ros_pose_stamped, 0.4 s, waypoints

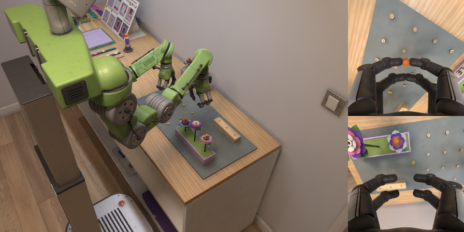R 572 -49 198, 0 1 -100, 13 99 1, 30, tips 19 -23 130, 18 22 129, -18 22 130, -18 -22 129. L 558 214 111, 0 0 -100, 91 40 0, 10, tips 19 12 130, 18 -13 131, -18 -6 130, -18 6 130. Base. Camera -178 -898 1180, 42 59 -69, 82 -57 0
right_pose: {position: {x: 0.5724, y: -0.0492, z: 0.1977}, orientation: {x: 0.064, y: 0.998, z: 0.003, w: 0.001}}
right_gripper: {position: 0.0297}
right_thumb: {thumb_x: 0.0186, thumb_y: -0.0235, thumb_z: 0.1296}
right_index: {index_x: 0.0184, index_y: 0.0222, index_z: 0.1295}
right_middle: {middle_x: -0.0184, middle_y: 0.0219, middle_z: 0.1295}
right_ring: {ring_x: -0.0184, ring_y: -0.0222, ring_z: 0.1293}
left_pose: {position: {x: 0.5576, y: 0.2144, z: 0.1108}, orientation: {x: 0.546, y: 0.838, z: -0.001, w: 0.002}}
left_gripper: {position: 0.0100}
left_thumb: {thumb_x: 0.0185, thumb_y: 0.0125, thumb_z: 0.1304}
left_index: {index_x: 0.0184, index_y: -0.0135, index_z: 0.1306}
left_middle: {middle_x: -0.0184, middle_y: -0.0059, middle_z: 0.1302}
left_ring: {ring_x: -0.0184, ring_y: 0.0059, ring_z: 0.1303}
base: {forward: 0.0000, left: 0.0000, turn_left: 0.000}

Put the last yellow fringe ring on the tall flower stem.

right_pose: {position: {x: 0.6013, y: -0.0106, z: 0.1539}, orientation: {x: 0.078, y: 0.997, z: -0.001, w: 0.001}}
right_gripper: {position: 0.0261}
right_thumb: {thumb_x: 0.0186, thumb_y: -0.0222, thumb_z: 0.1303}
right_index: {index_x: 0.0184, index_y: 0.0209, index_z: 0.1301}
right_middle: {middle_x: -0.0184, middle_y: 0.0206, middle_z: 0.1302}
right_ring: {ring_x: -0.0184, ring_y: -0.0216, ring_z: 0.1301}
left_pose: {position: {x: 0.5574, y: 0.2144, z: 0.1107}, orientation: {x: 0.546, y: 0.838, z: -0.001, w: 0.002}}
left_gripper: {position: 0.0000}
left_thumb: {thumb_x: 0.0185, thumb_y: 0.0088, thumb_z: 0.1283}
left_index: {index_x: 0.0184, index_y: -0.0083, index_z: 0.1284}
left_middle: {middle_x: -0.0184, middle_y: -0.0005, middle_z: 0.1275}
left_ring: {ring_x: -0.0184, ring_y: 0.0005, ring_z: 0.1276}
base: {forward: 0.0002, left: 0.0001, turn_left: 0.000}
